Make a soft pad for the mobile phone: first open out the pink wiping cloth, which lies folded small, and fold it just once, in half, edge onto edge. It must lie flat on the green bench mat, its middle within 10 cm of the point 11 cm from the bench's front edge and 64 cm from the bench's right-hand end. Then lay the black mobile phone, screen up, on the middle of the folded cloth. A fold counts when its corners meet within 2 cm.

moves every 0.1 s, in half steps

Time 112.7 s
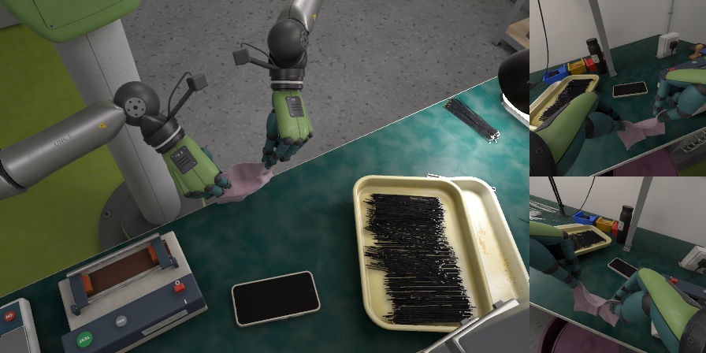C557 R485665352539591517546497411000t515537624i518549625m506545563r489543556l478542551e376639333 L505660364464591477453503588000t516457626i517443627m506455563r490457556l478458551e538605477

hold
hold
hold
hold
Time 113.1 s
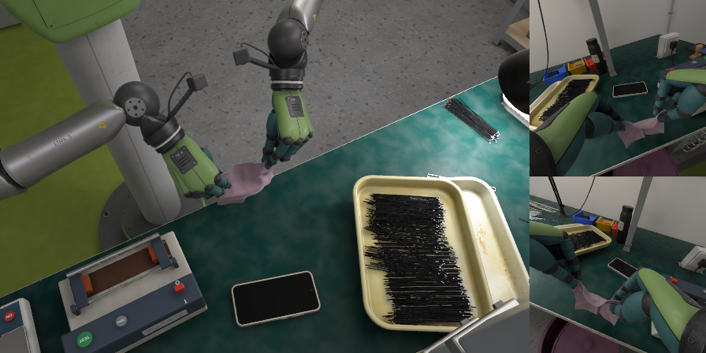C557 R485665352539591517546497411000t515537624i518549625m506545563r489543556l478542551e376639333 L505660364464591477453503588000t516457626i517443627m506455563r490457556l478458551e538605477

hold
hold
hold
hold
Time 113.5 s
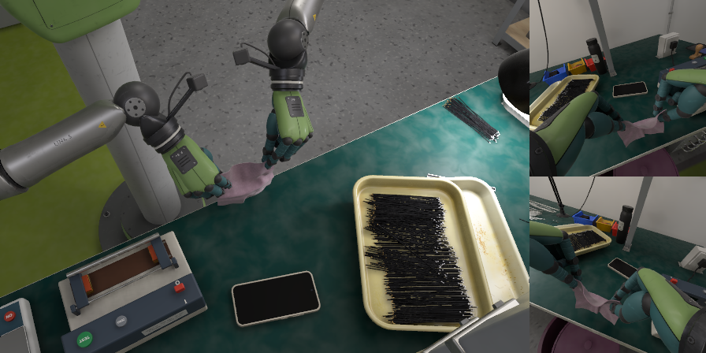C557 R485665352539591517546497411000t515537624i518549625m506545563r489543556l478542551e376639333 L505660364464591477453503588000t516457626i517443627m506455563r490457556l478458551e538605477

hold
hold
hold
hold
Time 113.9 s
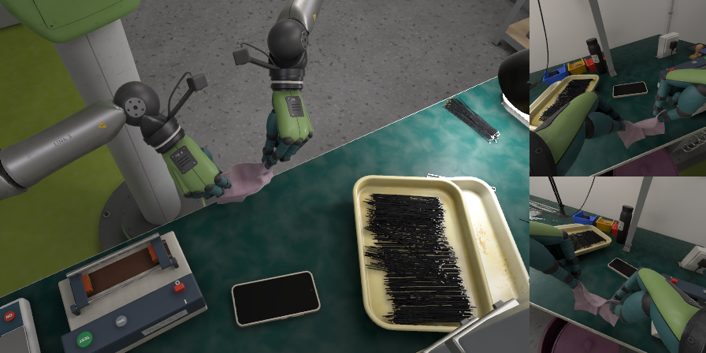C557 R485665352539591517546497411000t515537624i518549625m506545563r489543556l478542551e376639333 L505660364464591477453503588000t516457626i517443627m506455563r490457556l478458551e538605477

hold
hold
hold
hold
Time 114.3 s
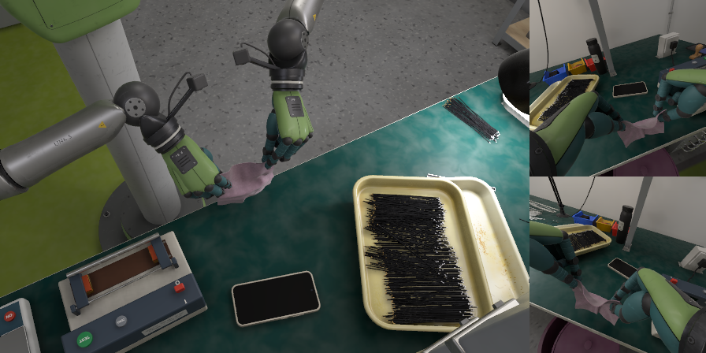C557 R485665352539591517546497411000t515537624i518549625m506545563r489543556l478542551e376639333 L505660364464591477453503588000t516457626i517443627m506455563r490457556l478458551e538605477

hold
hold
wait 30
R498508501503500501500 L498510501503502503500
R497520499506500504500e496496495 L500520500506502504500
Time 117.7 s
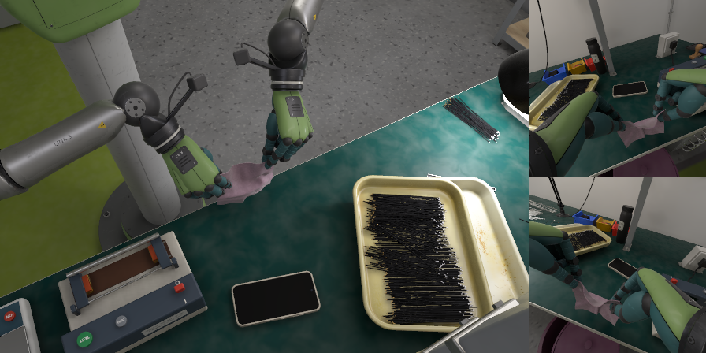C557 R485665352539591517546497411000t515537624i518549625m506545563r489543556l478542551e376639333 L505660364464591478453503588000t516457626i517443627m506455563r490457556l478458551e538605477

R504530485515500509500 L510530483517500508500
R515534469521498513500 L520536465525500511500
R521536458526498515500 L525538452527502512500
R522536455527500517500 L527544451530500513500
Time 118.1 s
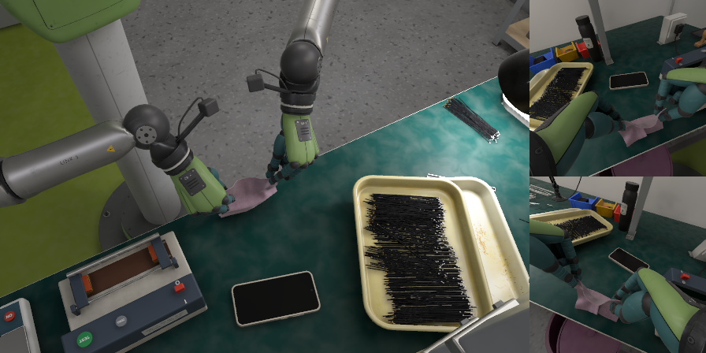C557 R486673347531590531546514413000t515536624i518549625m506545563r489543556l478542551e378637331 L508668358456590493455485588000t516457626i517443627m506455563r490457556l478458551e539606465

R522538455527500517500 L526546449530500513500
R523540457524498516500 L524546450527500512500e488506409
R520540461522498514500 L522544455524500509500
R516536467519500513500 L520544461521502508500
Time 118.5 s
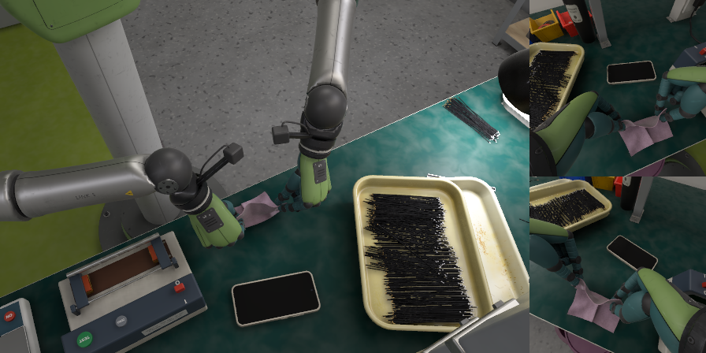C557 R490680339521586546544533417000t515536624i518549625m506545563r489543556l478542551e384635329 L513677349449585509457465583000t516457626i517443627m506455563r490457556l478458551e537607446

R516534471518500512500 L519542463520502506500
R516530471516500511500 L518538466518500505500
R513528475513500510500 L516534471515500504500
R511522480512500508500 L512530477512500503500
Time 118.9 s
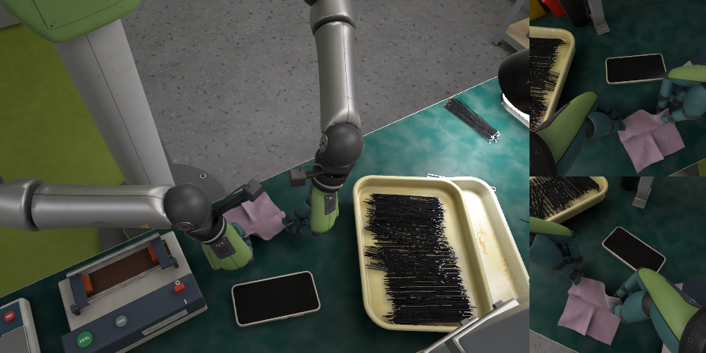C557 R494688332513580558540549423000t515536624i518549625m506545563r489543556l478542551e391633329 L517686342444579523461450577000t516457626i517443627m506455563r490457556l478458551e530611431

R508518483509500505500 L510522483510500502500
R505514487506500504500 L508516488507500501500
R503506492 L503508492
L501502497500500500500
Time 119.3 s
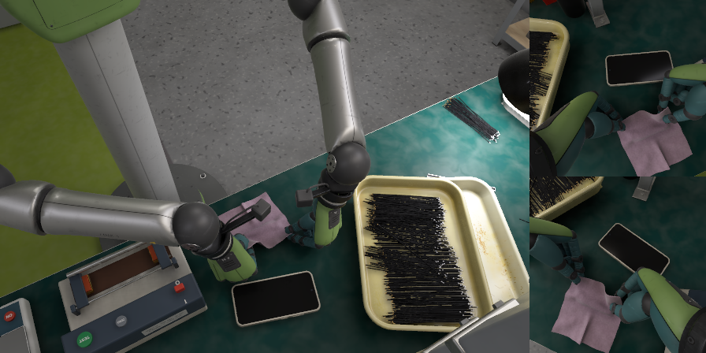C557 R495691330511577563539555426000t515536624i518549625m506545563r489543556l478542551e395633330 L518690339443577528462445574000t516457626i517443627m506455563r490457556l478458551e526612424

R500500500
hold
hold
hold
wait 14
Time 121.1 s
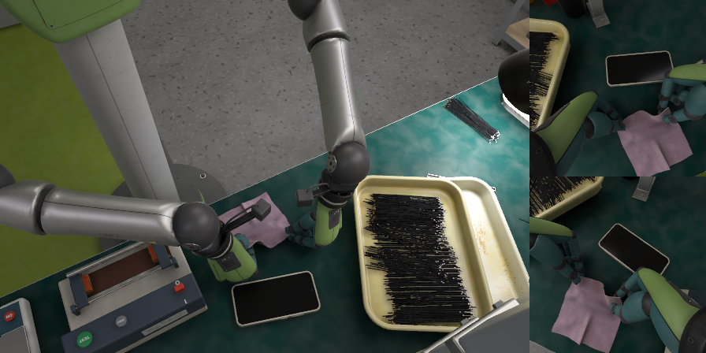C557 R495691330511578562539554426000t515536624i518549625m506545563r489543556l478542551e395633330 L518690339443577527462445574000t516457626i517443627m506455563r490457556l478458551e526612424

R499494503494500496500e490496493 L498492505492500497500
R497486508485500491500 L494480511483498492500
R494478511476500486500 L492470521475498487500
R489478516472502482500 L487466525468498486500
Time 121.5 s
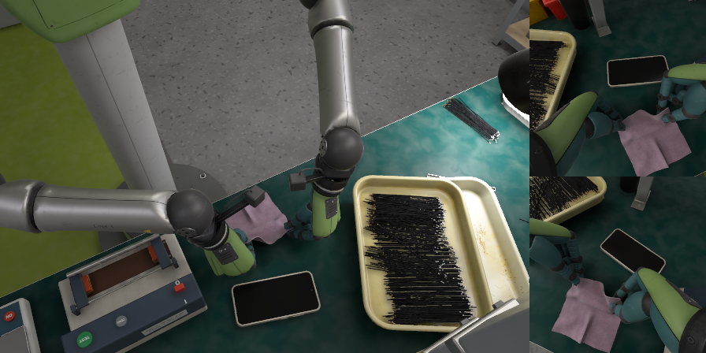C557 R494688331515583554542544421000t515536624i518549625m506545563r489543556l478542551e391633329 L517686341447583518458456580000t516457626i517443627m506455563r490457556l478458551e531611434

R490480517470502481500 L484470529466498487500e533488584
R489484520470500481500 L483476531466498487500
R487488521471500480500 L484478533466500487500
R488488523471500480500 L482482534466500487500
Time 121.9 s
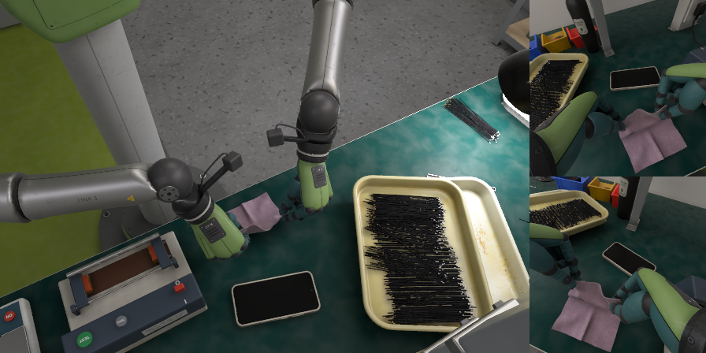C557 R492685334528590534546518413000t515536624i518549625m506545563r489543556l478542551e382636330 L514681347457590495454483587000t516457626i517443627m506455563r490457556l478458551e537610452

R488492523470500481500 L482488534466500487500
R490496522470502481500 L481496532466500487500
R487498521470502481500e469522524 L482504534466500487500
R487502521469500479500e470520526 L482510534465500485500
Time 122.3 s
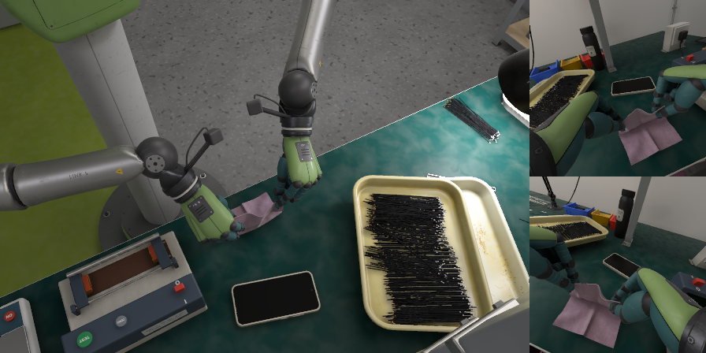C557 R490683338541590513547491412000t515536624i518549625m506545563r489543556l478542551e375641335 L511679353466590472454510588000t516457626i517443627m506455563r490457556l478458551e534616469

R489504520469500479500 L484514533465500485500
R487506521470500481500 L483516531466500487500
R487508521470500481500 L485522531468500486500
R490512517470500481500 L488526527468500486500
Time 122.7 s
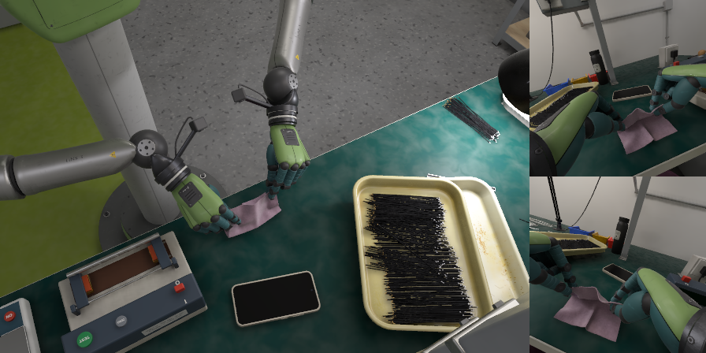C557 R488684342554584493544465417000t515536624i518549625m506545563r489543556l478542551e369646343 L507682359475583450457537582000t516457626i517443627m506455563r490457556l478458551e521630485

R490516517470500481500 L490532526468500486500
R490516517470498481500e487516530 L492536526471500484500
R493516514473498483500e494510522 L494532520476498486500
R496512511481500487500 L496526515483498492500
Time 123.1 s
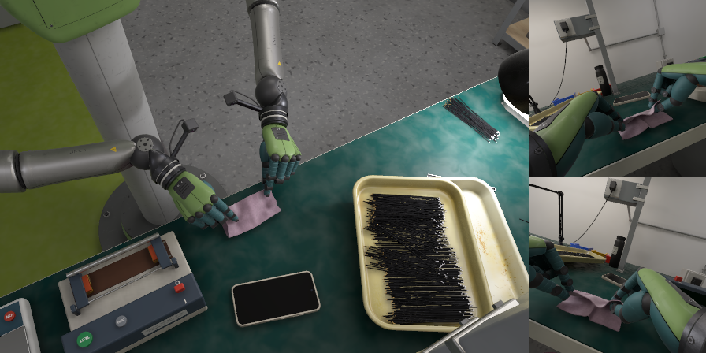C557 R487687344564574478540445427000t514536624i518549625m506545563r489543556l478542551e366650349 L505687363481573435462556574000t516457626i517443627m506455563r490457556l478458551e497644494

R498506505490500493500 L498516510491498495500
hold
hold
R500500500
hold
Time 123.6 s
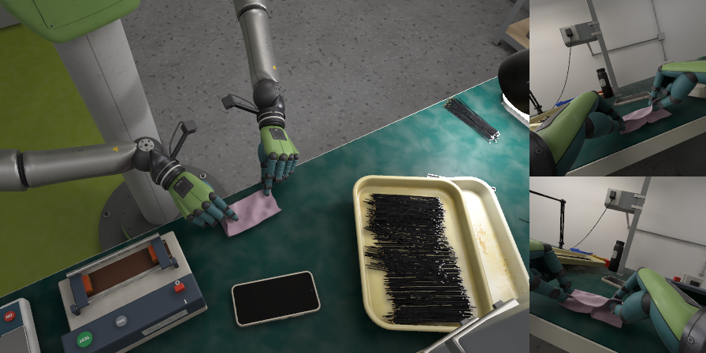C557 R486688345567570474537439430000t514536624i518549625m506545563r489543556l478542551e366650351 L505689364484570430463561570000t516457626i517443627m506455563r490457556l478458551e491647494

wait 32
Rt501508498i500492497m500500502r500499502l500499501 Lt500490497i501512496m500501501r500501501l500500501
Rt501502499i499502500m500499506r501497503l501498505 Lt500500499i500504498m500501505r500503503
Rt501497500i498511501m500497509r500498508 Lt500507499i499497499m500500506r500502506l501502504
Rt501496500i498513501m500499508r500499505l501498506 Lt500510499i499495499m500500506l501502507
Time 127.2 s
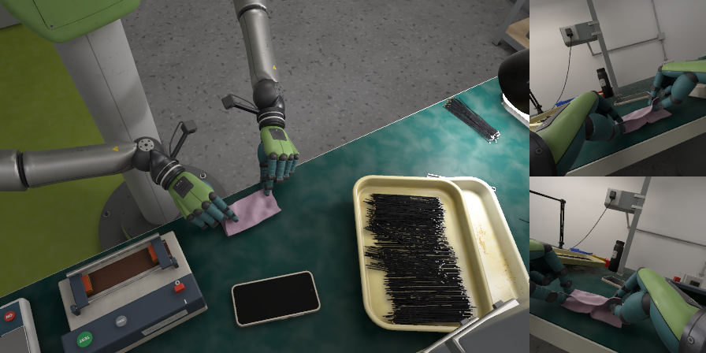C557 R486688345567570474537439430000t515535624i516554626m506543570r490540561l478540555e366650351 L505689364484570430463561570000t515460625i516443626m506455569r490460560l479460554e491647494

Ri499512499m500500506 Lt500511498i499494499r500500503
Rt500498500i499505500m500500502r500500502 Lt499506499i499497499m500500502r500500502l500501504
Rm500500501r500500502l500500502 Lt500502500i500499500m500500502r500500502
Rr500500502 Lm500500502r500500502
Rr500500502 Lr500500502
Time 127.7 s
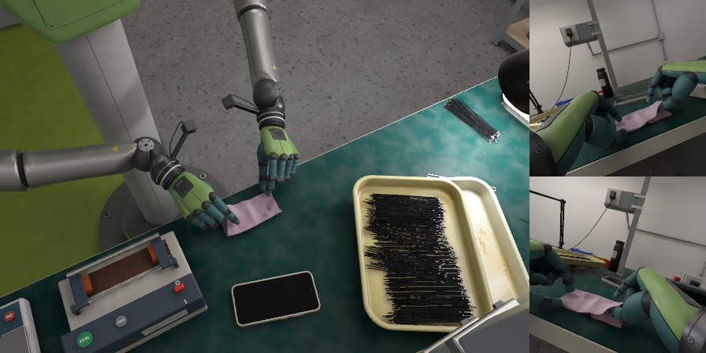C557 R486688345567570474537439430005t515532624i515562626m506543574r490540564l478539559e366650351 L505689364484570430463561570006t515468624i516439625m506456572r490460564l478461559e491647494

Lm500501501r500500502
Lm500501501
hold
R497500503 L499500503m500500501
R495498509 L498498505501500502500
